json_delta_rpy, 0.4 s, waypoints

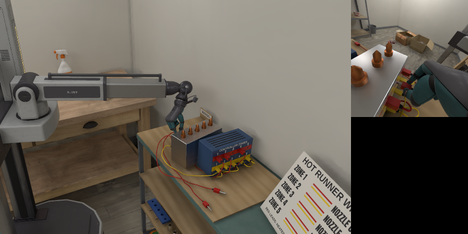R 750 -104 970, 21 -27 -94, -87 -49 -5, 0, tips 15 38 121, 16 62 122, 7 32 70, -8 29 64, -17 31 57. Base. Camera 516 -1583 1884, 13 87 -48, 99 -14 1

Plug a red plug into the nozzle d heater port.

{"arm": {"position": {"x": 4.8, "y": -7.6, "z": 0.5}, "rotation": {"roll": 0.0, "pitch": -0.1, "yaw": 0.0}, "thumb": {"thumb_x": 5.9, "thumb_y": 34.0, "thumb_z": -20.0}, "index": {"index_x": 9.0, "index_y": -41.8, "index_z": -23.0}, "middle": {"middle_x": -0.1, "middle_y": -0.2, "middle_z": 0.4}, "ring": {"ring_x": -0.5, "ring_y": 0.4, "ring_z": -1.5}, "little": {"little_x": 0.7, "little_y": 0.0, "little_z": 0.8}}, "base": {"forward": 0.2, "left": -0.1, "turn_left": 0.0}}
